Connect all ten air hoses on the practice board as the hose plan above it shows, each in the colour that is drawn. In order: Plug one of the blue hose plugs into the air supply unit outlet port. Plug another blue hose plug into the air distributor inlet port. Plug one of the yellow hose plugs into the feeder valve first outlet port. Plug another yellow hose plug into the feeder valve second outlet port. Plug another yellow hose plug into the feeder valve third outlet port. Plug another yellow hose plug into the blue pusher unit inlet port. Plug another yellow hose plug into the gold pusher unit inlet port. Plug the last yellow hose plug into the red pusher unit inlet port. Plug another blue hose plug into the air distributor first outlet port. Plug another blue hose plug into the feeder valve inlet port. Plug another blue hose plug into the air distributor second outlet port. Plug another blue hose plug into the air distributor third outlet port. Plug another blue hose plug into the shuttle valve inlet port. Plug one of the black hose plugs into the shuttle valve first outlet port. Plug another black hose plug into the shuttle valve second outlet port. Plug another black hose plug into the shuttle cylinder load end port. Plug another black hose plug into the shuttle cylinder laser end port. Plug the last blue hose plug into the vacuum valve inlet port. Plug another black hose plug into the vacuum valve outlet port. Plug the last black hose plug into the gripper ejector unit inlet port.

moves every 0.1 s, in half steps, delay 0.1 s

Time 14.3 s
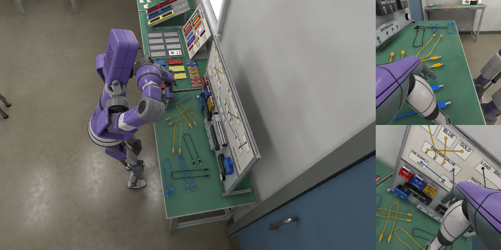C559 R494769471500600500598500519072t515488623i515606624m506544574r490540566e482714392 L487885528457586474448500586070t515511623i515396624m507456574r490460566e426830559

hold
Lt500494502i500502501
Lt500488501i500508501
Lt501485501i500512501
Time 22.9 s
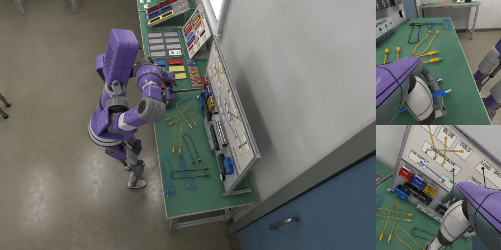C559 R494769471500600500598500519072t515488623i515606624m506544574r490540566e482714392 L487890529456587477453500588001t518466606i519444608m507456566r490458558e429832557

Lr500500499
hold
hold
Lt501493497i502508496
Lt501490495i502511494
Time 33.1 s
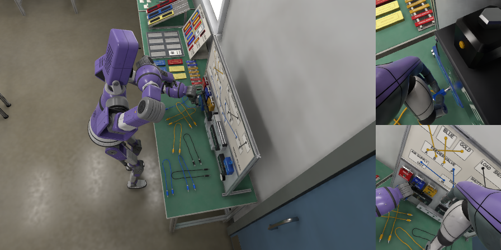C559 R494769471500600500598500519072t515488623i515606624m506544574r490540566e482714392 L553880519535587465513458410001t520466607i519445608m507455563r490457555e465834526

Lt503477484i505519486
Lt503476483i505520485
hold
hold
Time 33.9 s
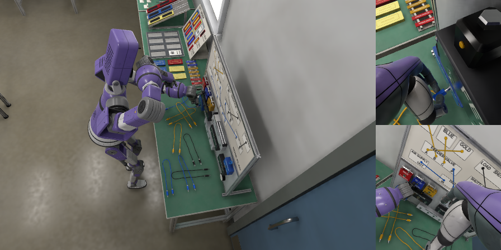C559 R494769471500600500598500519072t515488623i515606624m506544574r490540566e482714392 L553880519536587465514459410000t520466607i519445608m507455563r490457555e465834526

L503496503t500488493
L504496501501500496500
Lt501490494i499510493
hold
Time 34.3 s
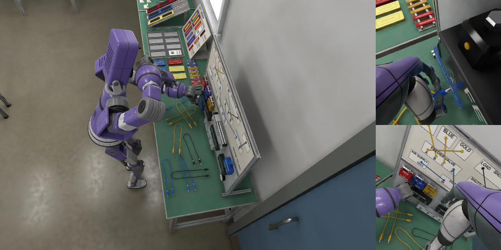C559 R494769471500600500598500519072t515488623i515606624m506544574r490540566e482714392 L553880519537586466514459410000t519465607i521445609m507455563r490457555e464835526

Li500509494
Lt502492495i501506496
Lt501495497i501504498
Lt500496498m500500501r500500501
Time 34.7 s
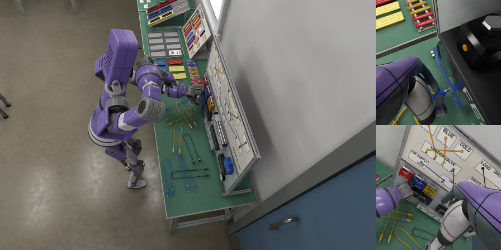C559 R494769471500600500598500519072t515488623i515606624m506544574r490540566e482714392 L553880519538586466513459410001t519466607i519445608m507455563r490457555e464835526

hold
Lm500500502r500501502
hold
hold
L500500500500498500500
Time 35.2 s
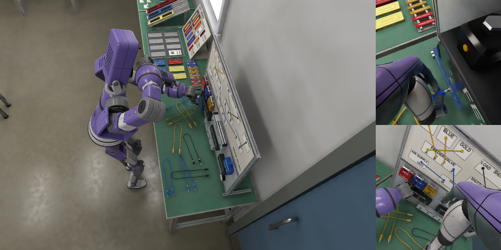C559 R494769471500600500598500519072t515488623i515606624m506544574r490540566e482714392 L553880519538586466513459410001t519466607i519445608m507455565r490458557e464835526

L501498501500498497500
hold
L501498501500498497500
L503498503500498497500t501495497i501505497
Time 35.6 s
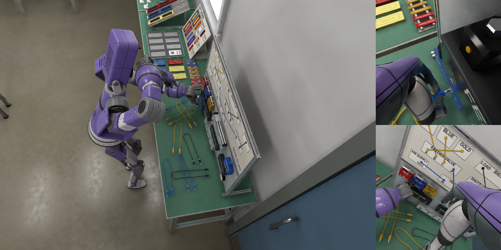C559 R494769471500600500598500519072t515488623i515606624m506544574r490540566e482714392 L553879520539586466514458410001t519466607i519445609m507455565r490458558e464835526

L503498503501498496500t501494497m500500499r500500499
L503498503t501493497i501506496r500499499
L506498503t501492496i501507495
L506498503500500497500t501491496i501508495m500500499
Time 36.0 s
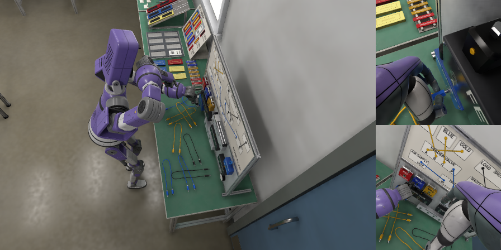C559 R494769471500600500598500519072t515488623i515606624m506544574r490540566e482714392 L553879520541585467514459410001t518466607i519445609m507455564r490457557e463835526

L503498503r500500499
hold
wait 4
Lt503487493i503512492
L504498501t503484491i503515490
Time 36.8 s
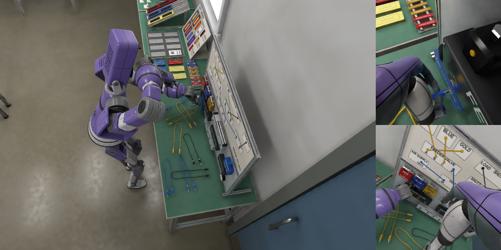C559 R494769471500600500598500519072t515488623i515606624m506544574r490540566e482714392 L554879520542584467513458410001t518466607i519445609m507455563r490457556e463836526

Lt503483491
L506498503501498499500t503483490
L507498501i503516489
L507498501
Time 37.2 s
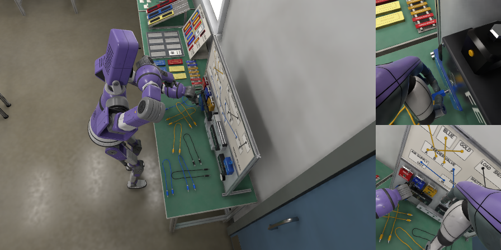C559 R494769471500600500598500519072t515488623i515606624m506544574r490540566e482714392 L554879520543584468514459410001t518465607i519445609m507455563r490457556e463835526

L507500501
L509500502500500497500
L510500504
L513498504
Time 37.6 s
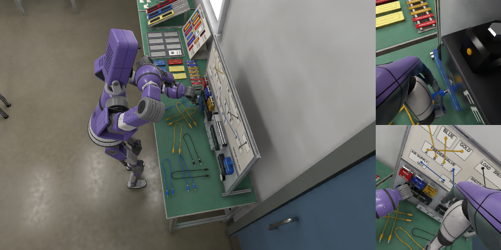C559 R494769471500600500598500519072t515488623i515606624m506544574r490540566e482714392 L554879520543584468513459410000t518465607i519445609m507455563r490457556e463835526

hold
L514498502500498497500
L514498502
hold
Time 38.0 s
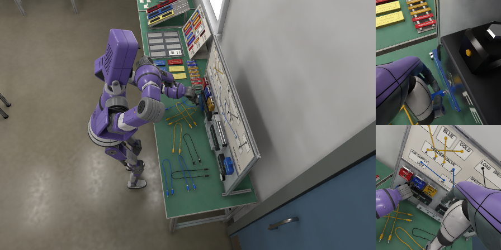C559 R494769471500600500598500519072t515488623i515606624m506544574r490540566e482714392 L555879520544584468514459410000t516465606i519445609m507455563r490457556e463835526

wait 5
Lt506484492
hold
hold
L516498504t506478486i505521483
Lt507476485i506522482
L517498502t505476484
L519498503i506523482
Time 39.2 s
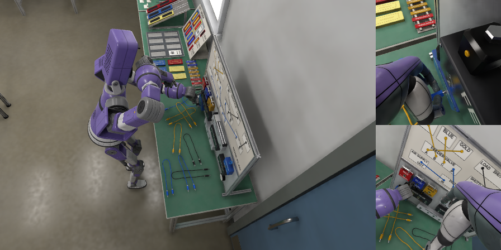C559 R494769471500600500598500519072t515488623i515606624m506544574r490540566e482714392 L555879520544584468514459410000t516465606i518445609m507455563r490457556e464835525

hold
L517498502
L517498502t506476484
L520498502
hold
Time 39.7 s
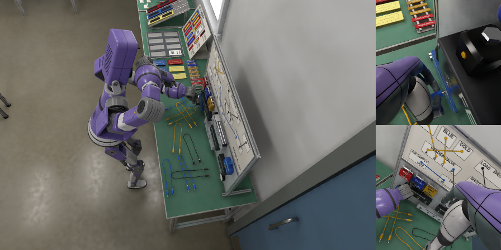C559 R494769471500600500598500519072t515488623i515606624m506544574r490540566e482714392 L556879520544584468514459410000t514464606i518444609m507455563r490457556e464835525

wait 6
L516498501
hold
L517496502500500497500
L517494502
hold
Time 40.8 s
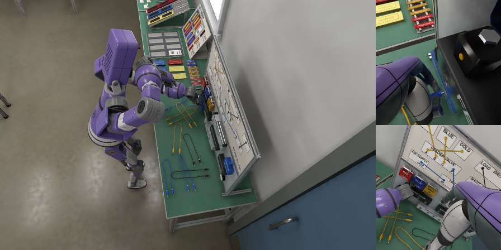C559 R494769471500600500598500519072t515488623i515606624m506544574r490540566e482714392 L556879520545584469514459410000t513464606i518444609m507455563r490457556e464835525

L514494502500500497500
L514494502
L514492502
hold
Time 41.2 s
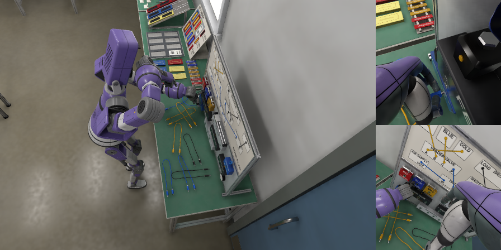C559 R494769471500600500598500519072t515488623i515606624m506544574r490540566e482714392 L556879520545583469514459410000t513464606i518444610m507455563r490457556e464835525

hold
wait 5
L506498500t507480488i505521484
L499502499500500500500t506483490i504518486
Lt506485491i504516488
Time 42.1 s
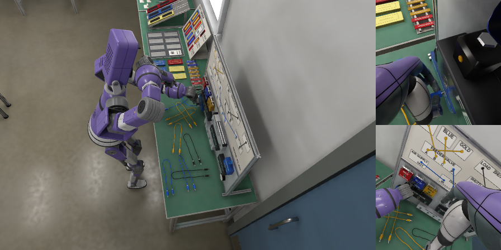C559 R494769471500600500598500519072t515488623i515606624m506544574r490540566e482714392 L556879520546583469514459410000t513464606i518444610m507455563r490457556e464835525

L499502499t504489494i502512492
Lt501496498i501504498
Lt499500500i499500500
Lt498501500i497499500
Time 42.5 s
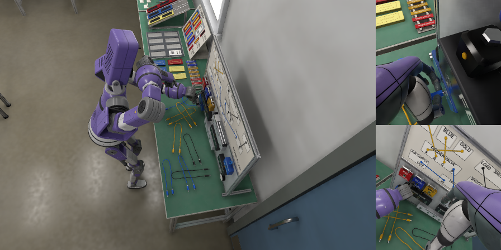C559 R494769471500600500598500519072t515488623i515606624m506544574r490540566e482714392 L556879520545584469514459410000t515465606i521444610m507455563r490457556e464835525

Lt499502500i499498500
Lt499503500i499498500
Lt500506500i499493499m500501502r500501502
Lt502507501i498493498m500501505r500501505
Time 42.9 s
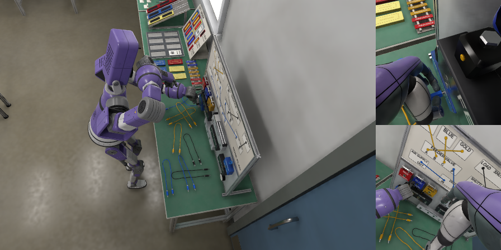C559 R494769471500600500598500519072t515488623i515606624m506544574r490540566e482714392 L556879520545584469514459410004t514467606i519442610m507455563r490457556e464835525

Lt503503500i499496498m500502507r500503506
Lt503498500i500500499m499501507r500502506
Lm499500505r500501505
Li500501500m500499503
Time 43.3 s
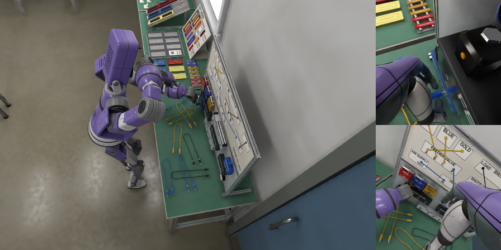C559 R494769471500600500598500519072t515488623i515606624m506544574r490540566e482714392 L556879520545584469514459410009t517471606i518436608m506457571r490460563e464835525

Lr500500502
Lm500500502
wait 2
L497500500
L493500499
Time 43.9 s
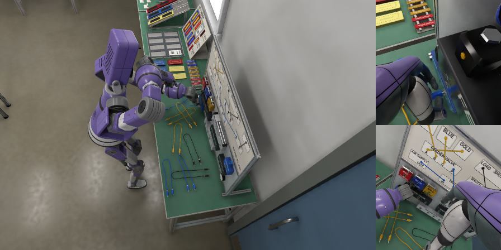C559 R494769471500600500598500519072t515488623i515606624m506544574r490540566e482714392 L556879520545584469514459410008t517469606i518436608m506457574r490460566e464835525

L487500499
L483500498
L481500497
L481502497
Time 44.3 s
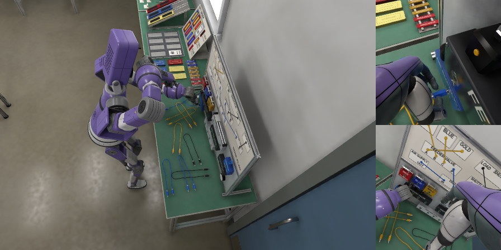C559 R494769471500600500598500519072t515488623i515606624m506544574r490540566e482714392 L553879520545584469514459410008t517469606i518436608m506457574r490460566e461837526

L487502496
L491502498
hold
hold
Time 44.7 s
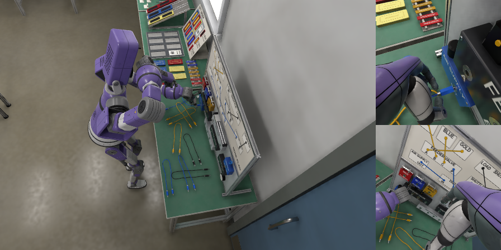C559 R494769471500600500598500519072t515488623i515606624m506544574r490540566e482714392 L550880519545584469514459410008t517469606i518436608m506457574r490460566e459838526

hold
Lt501496500i501505500
hold
Lt500496500i500505500
Li500505500
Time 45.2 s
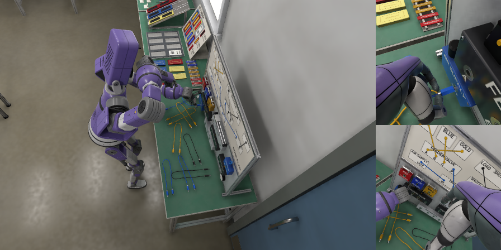C559 R494769471500600500598500519072t515488623i515606624m506544574r490540566e482714392 L550879519545584469514459410002t518466606i518441608m506457574r490460566e459838526

Lt500498500i501505500
Lt500498500i501505500
Lt500501500i500501499
Lt500499499i500503498m500500499
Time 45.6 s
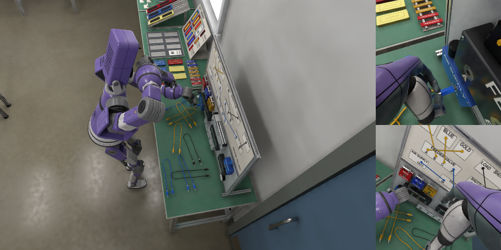C559 R494769471500600500598500519072t515488623i515606624m506544574r490540566e482714392 L550879519545584469514459410000t517465607i519445609m506457574r490460566e459838526

Lt501496497i501505496m500500497r500500497
hold
Lt501497499i501503499m500500497r500500497
Lm500500497r500500497
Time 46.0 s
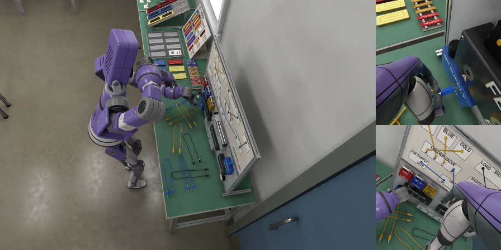C559 R494769471500600500598500519072t515488623i515606624m506544574r490540566e482714392 L550879519545584469514459410000t518464606i519446607m506457571r490460563e459838526

Lm500500497
Lm500500497r500499497
hold
Li500504498m500500497
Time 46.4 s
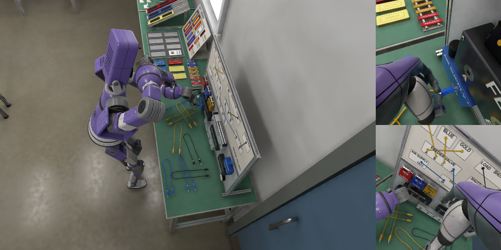C559 R494769471500600500598500519072t515488623i515606624m506544574r490540566e482714392 L550879519545584469514459410000t518464606i520446608m506457568r490459559e459838526

Lt500496498i500505497r500499498
Lt500497499i500504498m500499498
Lr500499499
L501500499t501495498i501506498
L504500498t501493497i501507497m500499499
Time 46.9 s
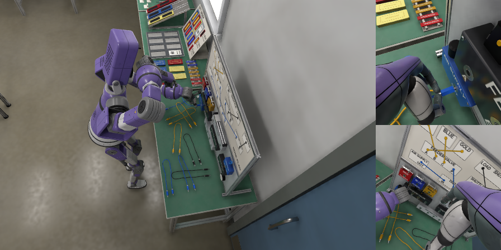C559 R494769471500600500598500519072t515488623i515606624m506544574r490540566e482714392 L550879519545584469514459410000t517464606i519446608m506456565r490458557e459838526

L506500500i501507496r500499499
L507500501t501491496i502509495m500500499
Lt501489495i502510494m500500499
L507500501t502488494i503512493r500500499
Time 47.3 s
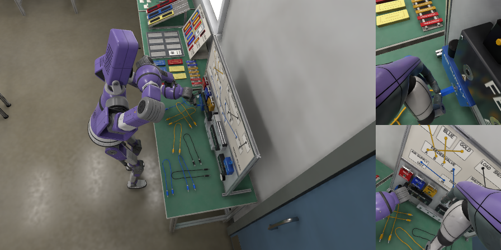C559 R494769471500600500598500519072t515488623i515606624m506544574r490540566e482714392 L550880519545584469514459410000t517464606i519447608m506455564r490457557e459838526

Lt502486492i502513491
Lt502485491i503515490
Lt503484491
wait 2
L510498501
L511498502
L514498502
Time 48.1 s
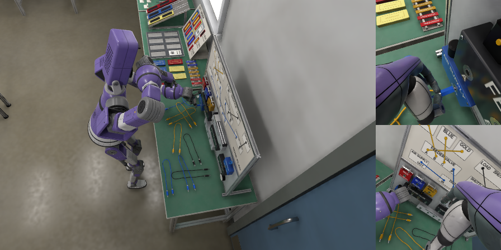C559 R494769471500600500598500519072t515488623i515606624m506544574r490540566e482714392 L550880519545584469515459410000t517463606i519447608m506455563r490457556e459838526

hold
L514498502
hold
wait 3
L517500502
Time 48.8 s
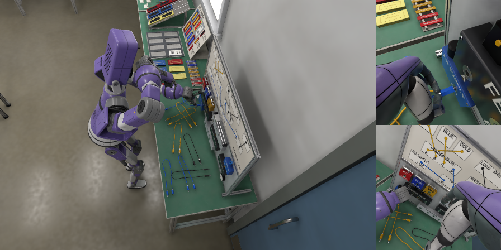C559 R494769471500600500598500519072t515488623i515606624m506544574r490540566e482714392 L550880519545584469515459410000t517463606i519447608m506455563r490457556e460838526

L519500503
hold
L521498503
hold
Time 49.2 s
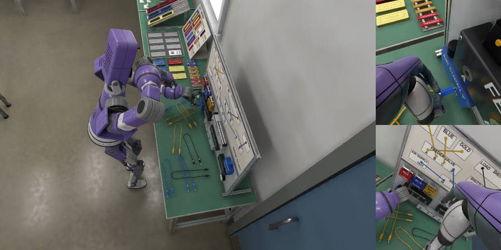C559 R494769471500600500598500519072t515488623i515606624m506544574r490540566e482714392 L551880519544584469515459410000t517463606i519447608m506455563r490457556e460838526

hold
hold
hold
hold
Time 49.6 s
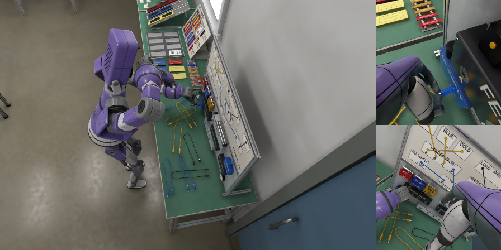C559 R494769471500600500598500519072t515488623i515606624m506544574r490540566e482714392 L551880519545584469515459410000t517463606i519447608m506455563r490457556e460837526

L511498500
L507498498
L504500498
L500500497500502500500
L496500499
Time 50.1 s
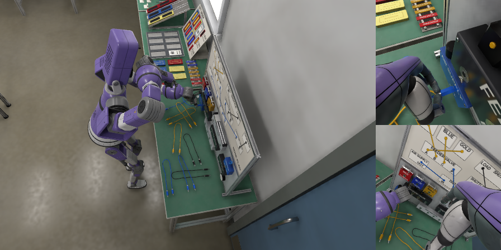C559 R494769471500600500598500519072t515488623i515606624m506544574r490540566e482714392 L551879519545584469514459410000t517463606i519447608m506455563r490457556e460838526

L493502499e495500509
Lt502486491m500500499
Lt502484490i504516489
hold
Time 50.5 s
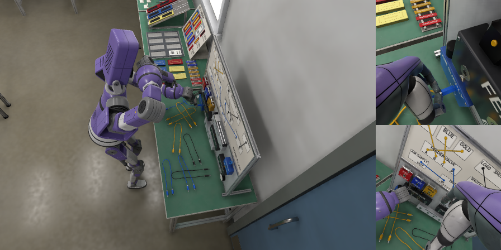C559 R495769471500600500598500519072t515488623i515606624m506544574r490540566e482714392 L551879519545584468514459410000t518463606i519447608m506455563r490457556e459838527

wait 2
L497502500
L499502499
L499502499t500489494i502509493m500500502r500501502
Lt499500498i500498498m500501504r500501505
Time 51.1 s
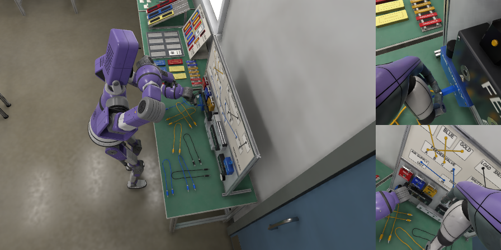C559 R494769471500600500598500519072t515488623i515606624m506544574r490540566e482714392 L551880519545584468514459410000t519463607i519447609m506455563r490457556e460838527

Lt499507501i499489499m500502509r500502509
Lt499509501i498488500m500500507r500502508
Lm500500506
Li499497500m500500504
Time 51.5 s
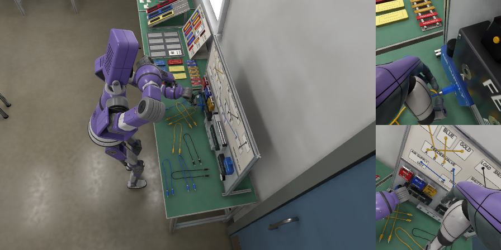C559 R494769471500600500598500519072t515488623i515606624m506544574r490540566e482714392 L551880519545584468514459410009t518470607i518436608m506456571r490460565e459838527

Lt500500499
hold
hold
L492484506500502500500
L485468511501504501500
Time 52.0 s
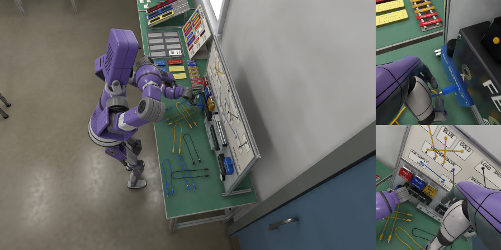C559 R494769471500600500598500519072t515488623i515606624m506544574r490540566e482714392 L551879519545584468514459410011t517471606i517435608m506457574r490460566e459838528

L478462515503510500500
L472464515504516501500
L471474508506524503500
L475486501509530502500
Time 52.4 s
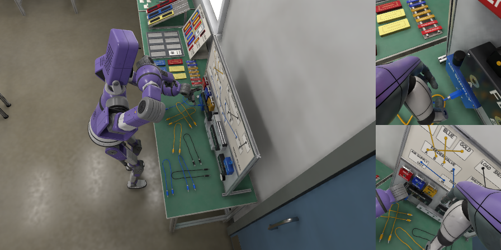C559 R494769471500600500598500519072t515488623i515606624m506544574r490540566e482714392 L546872522542585467507461408011t517471606i517435608m506457574r490460566e456838532

L477492498509532502500
L476494497507534501500
L476496497509534502500e477492536
L476494497509534502500
